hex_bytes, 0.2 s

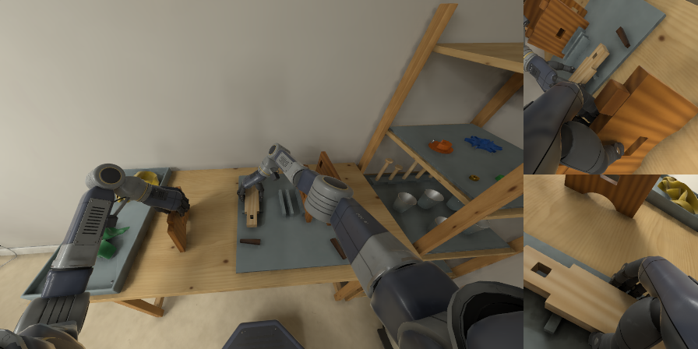R -42 612 476, 2 98 -20, -100 0 -7, 55, tips 16 13 124, 21 83 125, 4 82 125, -12 82 122, -27 82 109. L -298 531 348, -5 98 20, -100 -4 -6, 12, tips 14 -32 124, 18 -60 126, 3 -59 125, -12 -57 121, -29 -54 109. Base. Camera 1495, 0 70 72, 100 0 0

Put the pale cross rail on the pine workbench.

8147FF7488008008009377F379C8138018388077FE81B8087F78118037FA8187FE800800800800800800FEF800800800800800800800800800800800800800800800800800800
